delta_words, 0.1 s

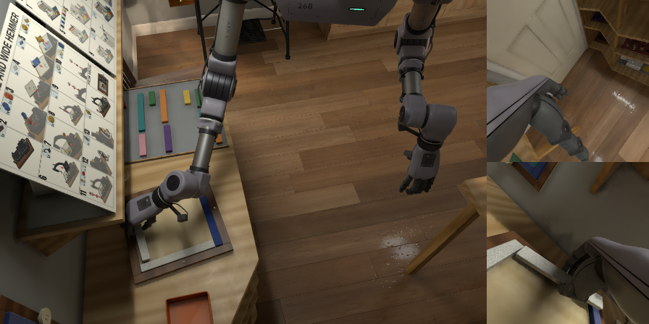R -346 1033 472, -33 94 -5, -87 -32 -38, 21, tips 14 28 124, 22 64 126, 5 64 125, -12 41 60, -27 38 55. L 475 965 623, 5 92 38, 13 -38 91, 96, tips 15 12 123, 26 -105 124, 5 -106 125, -16 -106 122, -40 -102 103. Base. Camera 1881, -2 82 57, 100 3 0

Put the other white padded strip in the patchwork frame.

R down 6 near 3 tipright 1 close 15t501506499i500496499m500498500r500500500l500500500 L right 0 B500500500
